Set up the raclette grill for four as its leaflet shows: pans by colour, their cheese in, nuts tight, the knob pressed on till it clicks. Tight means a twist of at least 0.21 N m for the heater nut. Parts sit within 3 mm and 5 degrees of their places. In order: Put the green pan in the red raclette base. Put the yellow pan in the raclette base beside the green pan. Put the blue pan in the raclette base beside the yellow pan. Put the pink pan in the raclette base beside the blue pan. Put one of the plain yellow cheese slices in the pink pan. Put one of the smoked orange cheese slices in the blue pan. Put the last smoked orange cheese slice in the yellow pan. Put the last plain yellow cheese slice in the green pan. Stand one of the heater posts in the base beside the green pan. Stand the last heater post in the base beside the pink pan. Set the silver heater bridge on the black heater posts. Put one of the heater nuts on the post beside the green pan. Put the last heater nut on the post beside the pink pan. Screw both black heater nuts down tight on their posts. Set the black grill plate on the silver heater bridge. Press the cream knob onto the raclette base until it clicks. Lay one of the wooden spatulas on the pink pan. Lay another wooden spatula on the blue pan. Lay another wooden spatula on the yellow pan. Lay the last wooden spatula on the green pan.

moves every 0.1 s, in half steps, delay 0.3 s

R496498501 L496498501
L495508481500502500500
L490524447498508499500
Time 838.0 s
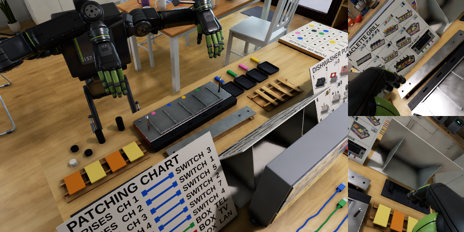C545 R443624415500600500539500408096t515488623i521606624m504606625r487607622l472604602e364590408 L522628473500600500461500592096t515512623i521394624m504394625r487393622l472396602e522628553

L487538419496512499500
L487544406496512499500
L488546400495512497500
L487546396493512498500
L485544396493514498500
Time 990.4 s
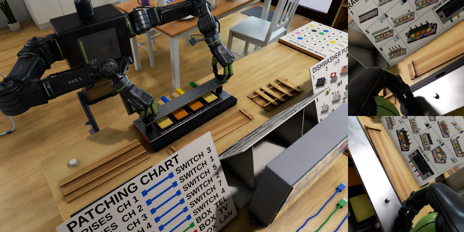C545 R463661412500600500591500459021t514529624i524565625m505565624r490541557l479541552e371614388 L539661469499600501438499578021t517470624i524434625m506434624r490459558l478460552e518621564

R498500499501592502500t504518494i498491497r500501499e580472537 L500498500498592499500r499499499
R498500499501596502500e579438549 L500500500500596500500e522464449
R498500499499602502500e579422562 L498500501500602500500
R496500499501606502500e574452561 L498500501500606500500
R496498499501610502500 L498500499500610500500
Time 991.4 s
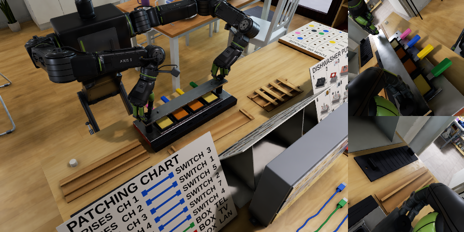C545 R463661412501600500440500420021t513529624i523565625m505564624r490543556l478542551e407602407 L540661469500600500590500544021t516469624i524434625m505433625r490458556l478459551e526610540

R496498499502492501500t504513497i499494499m501496499 L496498499500490500500t499492498i499504499m501504499
R496498499502452501500t501504499i500498500m500499500e481482491 L496500501500452500500t500498500i500501500m500501500r500500499l501500500e493506545
R498498499500412500500t499499500i500501500m500501500e458456482 L496500501499412498500t500501500i501499500m499499500r500501500l500501500
R496500499500394500500t499497500i500503500m500504500e444452476 L496500501499394498500t501502500i500496500m499497500
R496500501501392502500t499495500i500506500m500506500r500500501 L498498501500392500500t501506500i500494500m500495500r500500501l500501501
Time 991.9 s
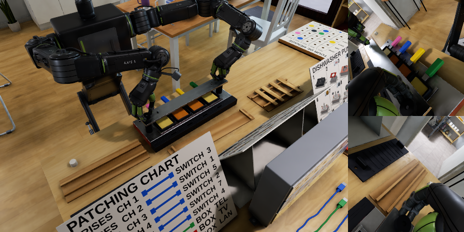C545 R463661412501600500435500424021t514529624i523565625m506564624r490543556l478542551e408603408 L540661469499600500592500538021t516470624i524434625m506434625r490457556l478458551e527610538

R496500501501398502500t500493500i500508500m500509500r500498503l500499501 L498496501498398501500t500509500i499491500m500492500r500501504l501502503
R496500501501402502500t501493500i500505500m500506501r500498506l501498505 L496496499498402501500i500495500m501496500r500501503l501502505
R496498501500406500500t502497500i500503500m501503501r500499504l500498504 L496496499498406501500t499504500r500501506
R497498503500406500500r500500503l501498504 L498496501500406500500
R497498503502408499500r500500502l501498503 L498496501500408500500r500501503l501500502
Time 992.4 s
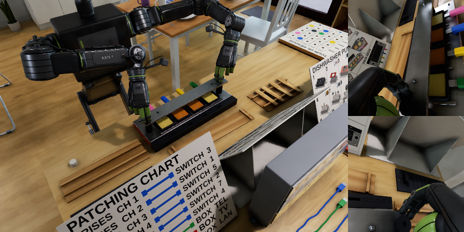C545 R463661412500600500520500402034t513522624i523571625m505571624r490542557l478541551e392595400 L540661469500600501527499596034t516477624i524428625m506427625r490459557l478460552e520618560

R496498501502410499500r500500502e429522475 L498498501500410500500r500500502
R496498499502410499500m500501500r500500502l500500502 L498498501500410500500r500500502l500500502
R498498499500414500500r500500502 L498498501500414500500r500500502l500500502
R498498499501422498500r500500502 L498498501500420500500r500500502
R498498499501424498500r500500502l500501501 L498498501502422499500e523456440
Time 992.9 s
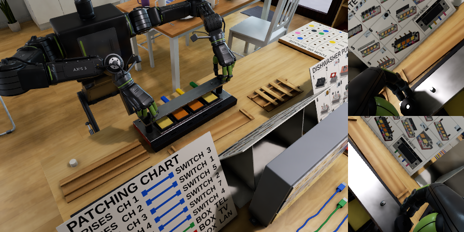C545 R463661412500600500587500451040t515519624i523574625m506574625r490541563l479538557e372600391 L539661469499600500445500583040t515481624i524425625m506426625r490460563l479461557e518622565

R500498500502424499500e504556491 L498498501502424499500
R500498500500422500500e516582492 L500496500502422499500l500500501
R498498501500416500500t500501500m500499500e539598498 L498500501502416501500t500499500
R496498501500406500500t500507499i500497500m500496499r500500499e560582509 L498500501502404501500t500493499i499502500m500503500r500500499l501500500e514458405
R497498503500412500500t500508500i500493500m500492500r500499500 L499496502502412499500t500492500i500507500m500508500r500499500
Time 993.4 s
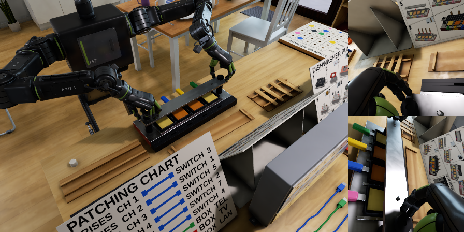C545 R463661412500600500597500524040t515519624i523574625m506575625r490541566l478539559e366610388 L539661469500600499403500524040t515481624i524425625m506426625r490460566l478461559e523612552

R499496502499452498500t500502500i500497500m500497500 L498494501502452499500t499490500i500511500m500511500r500500501
Rt500506499i500497499m500497499r500500499l501500499 L497496503500488500500t500498500i500501500m500500499r500501500
R494496502498506501500t501513497i499495499m500495498r500500497l501500497 L497496505500504500500t501491498i499500500m500499499r500500497l500499498
R496498501498524501500t502519495i499491498m499491497 L497498505500524500500t502484495i499502499m500502498l500500497
R500498500500560500500r500500497l501500497 L499500502500560500500t501483494i499505498r500500497
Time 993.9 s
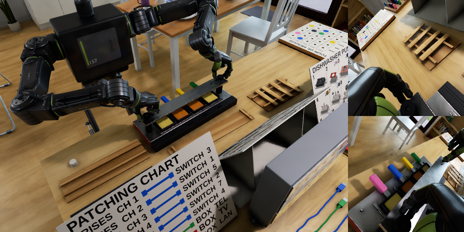C545 R463661412500600500559500581029t515525624i523569625m506569625r490540566l478539559e378626389 L540661469500600500411500455028t515476625i524432625m506433625r490459566l479461559e526604533

R500498500500588500500t502516496m500492498r500500497 L499500502500588500500t501481494i499508498m500508498r500500497l501500498e490530577
R498498501500594500500i499493499l500501498 L501498504500594500500l501499498
R499498502499588498500m500492498r500500497l500500498 L501498504500590500500r500500497l501499498
R498500501501586498500t501516495i499492498l500500498 L501498502500588500500i499508498r500500497l500500498
R500500500502588499500i499493498r500501497l500501498 L500496500499588498500l500500498
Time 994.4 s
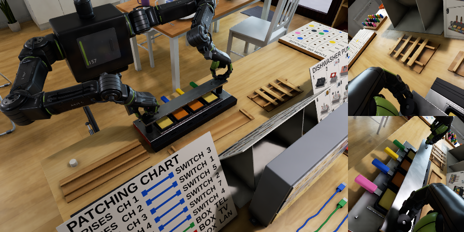C545 R463661411499600500586501552022t516529623i523566624m506566624r490540562l479539555e370623388 L539661469500600499400500492022t516471623i523433624m506435623r490460562l479461556e525608543

R499498498500588500500t501518495i499492498m500490497 L500496500499588498500r500499497l500500498
R499498498500590500500 L500496500498590501500
R499498498500590500500r500501499l500501499 L498496501498592501500
R498498499500590500500 L498496501498592499500t499484495m499507498r499499499l500499499
R498500499500592500500 L498496501498592499500
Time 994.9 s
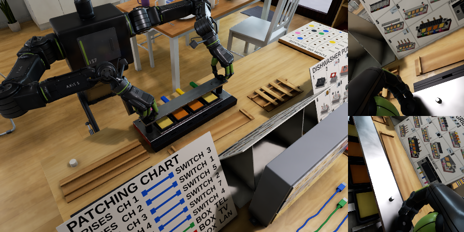C545 R463661412500600500597500474021t515529624i524565625m506566625r490540558l479540552e368616387 L539661469500600501425499567021t517470623i523433625m507435624r490460558l479460553e519619562

R496500499500592500500t503519494i499494498m499492497r499501499e582490530 L498496501498592501500
R496500499501594502500e580470537 L498496501500594500500t499484496i500509498r500499499l500499499
R496502499501596502500e579438549 L498496501500596500500
R496500499501600502500e576422560 L496498501498600501500
R494500500501606502500e572450560 L494498502498606501500
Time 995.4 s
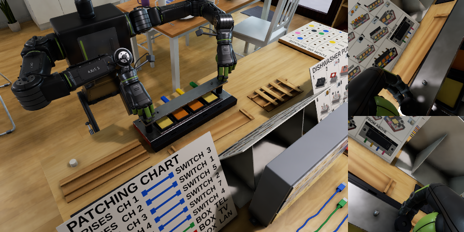C545 R463661412501600500546500411021t514528624i524564625m507565625r490542557l478541551e386613392 L540661469500600500500500600021t516470623i523433625m506435624r490458557l478459551e518621564

R496500499501608502500 L494500502500608500500e526462404
R494500500501588502500t501514496i499496499m500494498r500501499 L494500502500588500500t502489497i499507498m500506498r500499500
R494500500500510500500t500504499i500499500m500498500r500501500e508496508 L494498502502508499500t501497499i500501499m500502499r500499500
R494500502500432500500t500499500i500502500m500501500r500499500e468462488 L492498502502432499500t501501500i500498500m500499500r500501500
R494498502500396500500t501497500i500504500m500504500r500499500e444452476 L493498504500396500500t501502500i500496500m500496500r500501500
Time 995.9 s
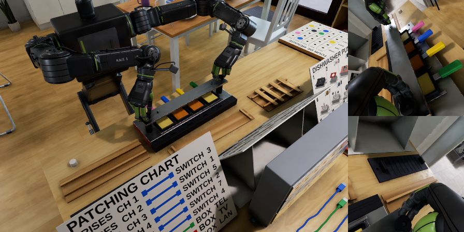C545 R463661412501600500454500411021t515529624i524564624m506565625r490542556l478541551e405601406 L540661469500600499581500558021t513469624i524433625m505434624r490458556l478458551e525612545

R494498502501390502500t500495500i500506500m500506500r500499500 L495500503500390500500t501505500i500494500m500494500
R496498501502394501500t499493500i500508501m500508501r500498503l500499504 L498498499500394500500t502509500i500495500m500492500r500501502l500501501
R500498500502400499500i500506501r500499506l500499503 L499498496498400499500i500496501m501493501r500501506l501502505
R500498500500404500500t500497500m500503500r500500505l501497504 L499496496498404499500m501497501r500501505l500502504
R497498503500406500500r500500503l501499504 L498494499498408499500t500501500m501501500l501501506
